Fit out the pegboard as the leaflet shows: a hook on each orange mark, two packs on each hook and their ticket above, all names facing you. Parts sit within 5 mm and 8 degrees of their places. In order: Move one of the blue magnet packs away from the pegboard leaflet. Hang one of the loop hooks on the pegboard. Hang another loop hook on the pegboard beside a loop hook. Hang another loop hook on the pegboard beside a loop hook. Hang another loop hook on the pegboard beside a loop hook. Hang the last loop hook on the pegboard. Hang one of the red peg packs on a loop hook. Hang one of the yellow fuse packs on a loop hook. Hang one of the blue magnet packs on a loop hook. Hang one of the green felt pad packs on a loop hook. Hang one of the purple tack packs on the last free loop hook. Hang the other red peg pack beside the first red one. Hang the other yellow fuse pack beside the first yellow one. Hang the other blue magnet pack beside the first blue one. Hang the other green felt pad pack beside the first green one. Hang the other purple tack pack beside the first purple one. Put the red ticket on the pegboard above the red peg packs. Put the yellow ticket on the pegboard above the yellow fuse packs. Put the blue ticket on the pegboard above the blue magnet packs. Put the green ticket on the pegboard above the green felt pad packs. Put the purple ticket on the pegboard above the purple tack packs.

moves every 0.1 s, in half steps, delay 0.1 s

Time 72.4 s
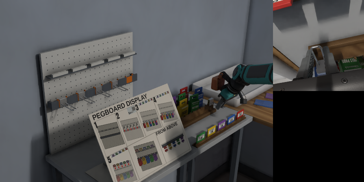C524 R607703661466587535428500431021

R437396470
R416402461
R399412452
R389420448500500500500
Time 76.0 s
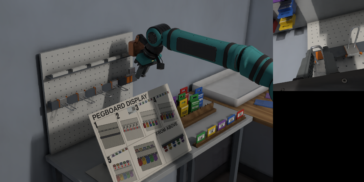C524 R507649625468588534428500430021

hold
R493500510
R483506520
R481514523
R483520520
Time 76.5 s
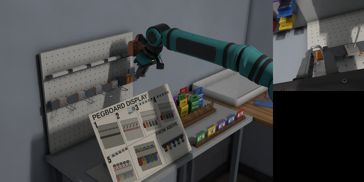C524 R506650626468588534428500430021

R493520510
R499522504
R501528501
R500532500
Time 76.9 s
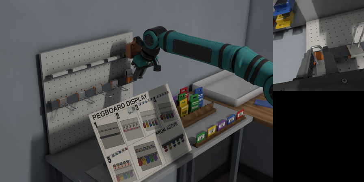C524 R504653629468588534428500430021

R501534499
R501532499
hold
R503510500
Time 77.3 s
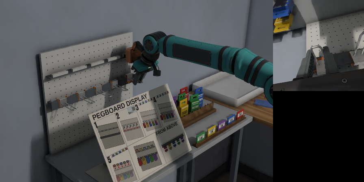C524 R504658629467588534428500430021

hold
hold
hold
R501498499499500501540
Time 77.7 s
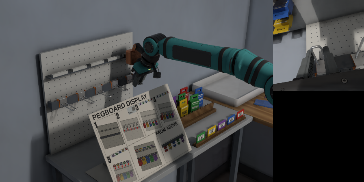C524 R504660629467588534428500430021

R501498499499500501540
R501498499500500500537
hold
hold
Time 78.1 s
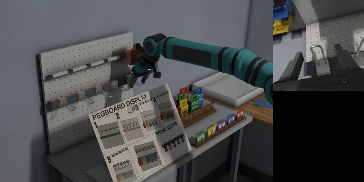C524 R504660629467588534428500430073

hold
R507488496
R513470490
R524452484
R538436484
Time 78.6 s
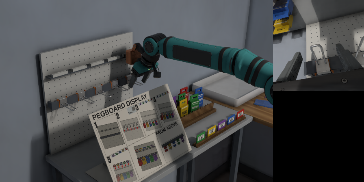C524 R505659628467588534428500430072

R558438501
R581450526501502501500
R598474554
R607498576
